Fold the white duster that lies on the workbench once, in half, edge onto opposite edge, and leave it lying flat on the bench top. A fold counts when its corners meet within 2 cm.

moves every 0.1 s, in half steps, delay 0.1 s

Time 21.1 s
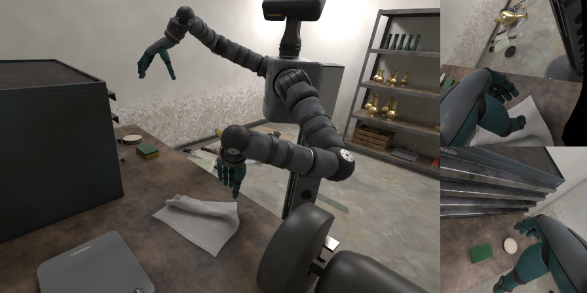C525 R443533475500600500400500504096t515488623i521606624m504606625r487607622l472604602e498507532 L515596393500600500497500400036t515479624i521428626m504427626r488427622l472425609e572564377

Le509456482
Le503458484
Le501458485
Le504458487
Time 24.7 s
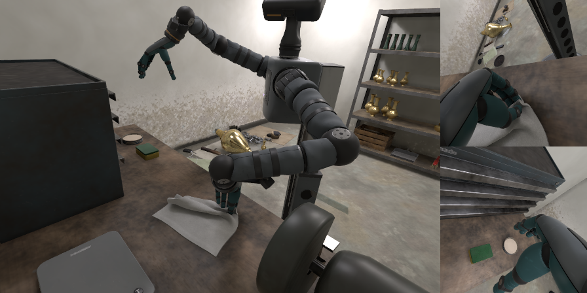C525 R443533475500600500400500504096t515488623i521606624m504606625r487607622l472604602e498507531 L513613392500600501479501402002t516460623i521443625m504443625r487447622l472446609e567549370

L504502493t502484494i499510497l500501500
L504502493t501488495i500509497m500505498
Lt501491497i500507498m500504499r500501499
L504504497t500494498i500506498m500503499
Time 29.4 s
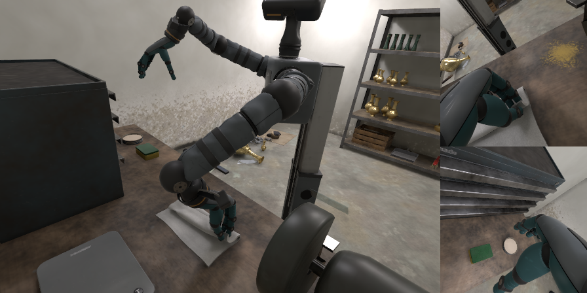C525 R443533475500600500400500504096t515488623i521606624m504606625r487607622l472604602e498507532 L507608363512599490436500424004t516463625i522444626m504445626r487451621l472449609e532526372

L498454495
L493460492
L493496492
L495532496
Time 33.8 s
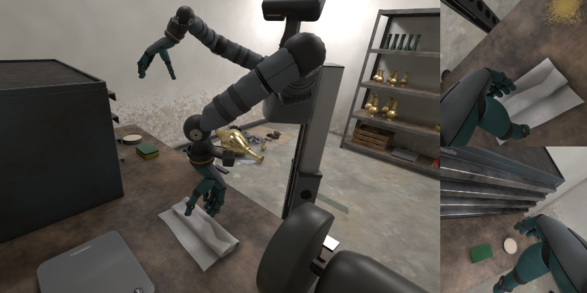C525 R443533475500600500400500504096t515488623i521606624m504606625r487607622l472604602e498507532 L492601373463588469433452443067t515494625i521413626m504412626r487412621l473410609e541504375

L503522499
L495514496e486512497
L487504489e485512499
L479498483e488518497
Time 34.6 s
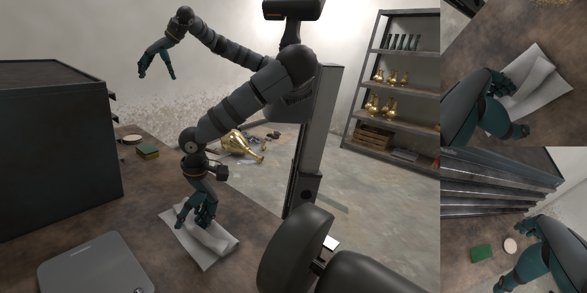C525 R443533475500600500400500504096t515488623i521606624m504606625r487607622l472604602e498507532 L486606366459585467435447445067t515494625i521413626m504412626r487412621l473410609e537510373

L468494473
L470494474497500501500
L470492474
L471482477
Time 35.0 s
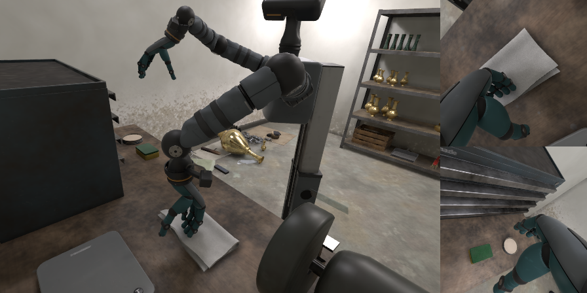C525 R443533475500600500400500504096t515488623i521606624m504606625r487607622l472604602e498507532 L478605360460585466435447445067t515494625i521413626m504412626r487412621l473410609e532514374

L473470478
L481458484
L491450491
L499460497
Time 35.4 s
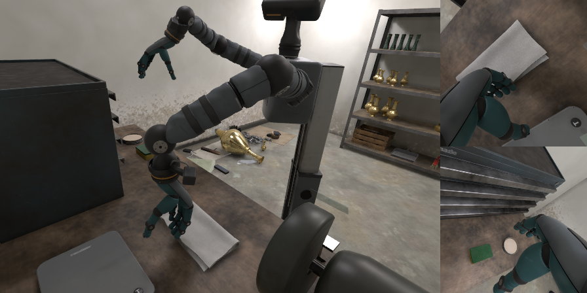C525 R443533475500600500400500504096t515488623i521606624m504606625r487607622l472604602e498507532 L472600355459585466435447445067t515494625i521413626m504412626r487412621l473410609e528514376

L504482502
L504496502500500500500
hold
Lt500502500i500498500m500498500r500498500l500498500
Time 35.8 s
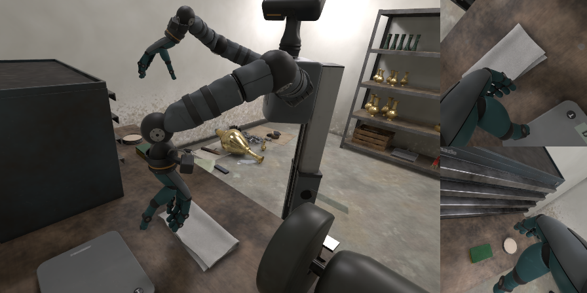C525 R443533475500600500400500504096t515488623i521606624m504606625r487607622l472604602e498507532 L471595354459585466435447445067t515494625i521413626m504412626r487412621l473410609e529513376

L508478506t500507500i500492500m500493500r500493500l500494498
L513448511t500511500i500489500m500490500r500490500l500492497e514474503
L521426517r500492500e526464502
L530416526e538464499
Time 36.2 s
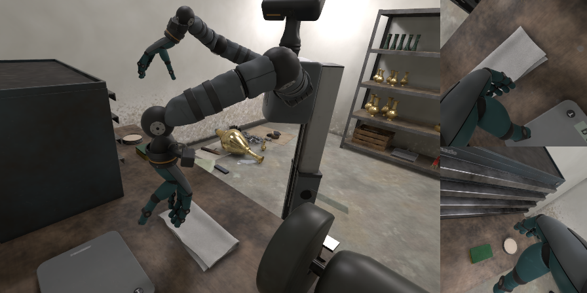C525 R443533475500600500400500504096t515488623i521606624m504606625r487607622l472604602e498507532 L472590355459585466435447445080t515501625i521405626m504406626r487405621l473405607e531510376

L533426527e541470498
L532442525e533476501
L523466516
L512486508m500499500
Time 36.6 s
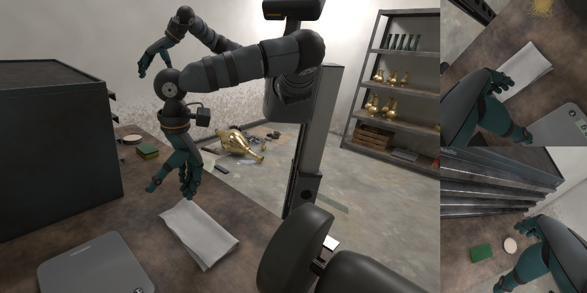C525 R443533475500600500400500504096t515488623i521606624m504606625r487607622l472604602e498507532 L478574360459585466435447446089t515505625i521401626m504402626r487401621l473403606e541503375

hold
hold
hold
hold
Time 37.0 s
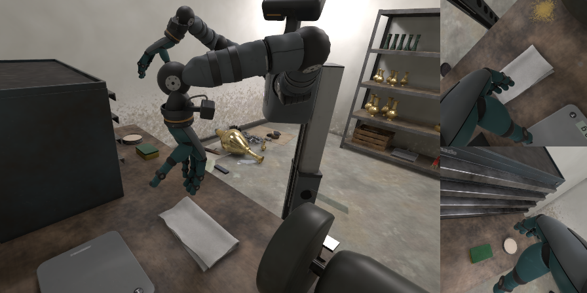C525 R443533475500600500400500504096t515488623i521606624m504606625r487607622l472604602e498507532 L479572360459585466435447445089t515505625i521401626m504401626r487401621l473403606e542502375

hold
hold
hold
hold
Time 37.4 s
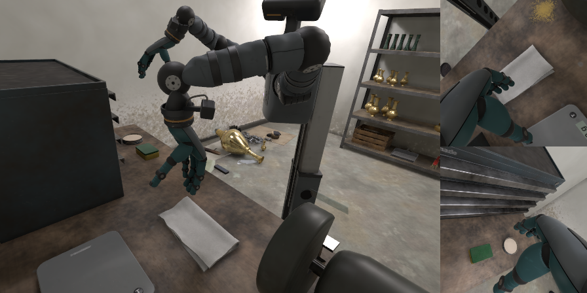C525 R443533475500600500400500504096t515488623i521606624m504606625r487607622l472604602e498507532 L479572360459585466435447445089t515505625i521401626m504401626r487401621l473403606e542502375

hold
hold
hold
hold
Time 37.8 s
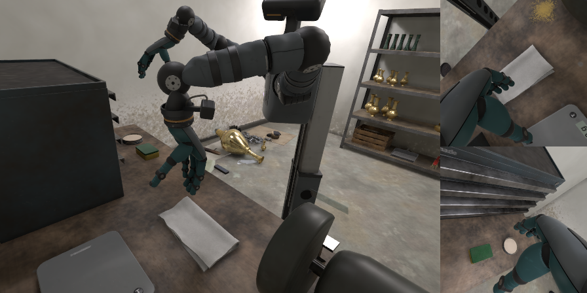C525 R443533475500600500400500504096t515488623i521606624m504606625r487607622l472604602e498507532 L479572360459585466435447445089t515505625i521401626m504401626r487401621l473403606e542502375

done
